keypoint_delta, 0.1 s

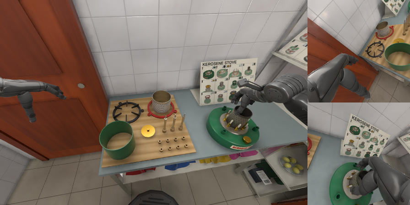R 397 421 389, -10 99 1, 34 3 94, 64, tips 15 7 125, 24 87 126, 6 85 125, -10 40 66, -22 39 59. L -385 319 295, 0 100 1, -34 1 -94, 96, tips 15 12 123, 21 -106 124, 4 -106 125, -13 -107 122, -28 -104 102. Base. Head 5 45. Camera 632, 0 71 71, 100 0 0

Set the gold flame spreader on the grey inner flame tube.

R447510499516502515490500481t500510500i500489500m500488500r500500500l501500499 L499500500501500500501500500t500500500i500500500 B500500500
